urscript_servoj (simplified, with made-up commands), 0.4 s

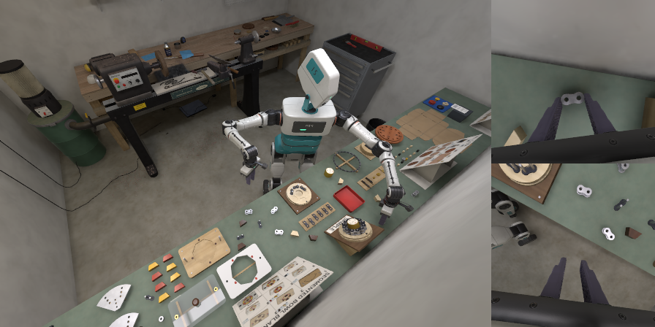R joints 105 61 -89 92 98 -104 -23, 469 -368 1029, 0 0 -100, 82 -58 0, 30. L joints 84 38 -81 50 71 -85 65, 640 428 895, 15 19 -97, 80 -61 0, 48. Torso joints 345. Base. Camera 1167 -365 2095, -61 -3 -79, -3 100 -1
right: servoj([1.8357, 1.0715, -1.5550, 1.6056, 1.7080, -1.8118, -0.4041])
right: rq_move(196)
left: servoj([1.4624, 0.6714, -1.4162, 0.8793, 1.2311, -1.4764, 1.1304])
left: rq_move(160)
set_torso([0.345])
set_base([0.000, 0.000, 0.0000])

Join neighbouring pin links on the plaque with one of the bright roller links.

left: servoj([1.5439, 0.7113, -1.3802, 1.0108, 1.2348, -1.6177, 1.1911])
left: rq_move(170)
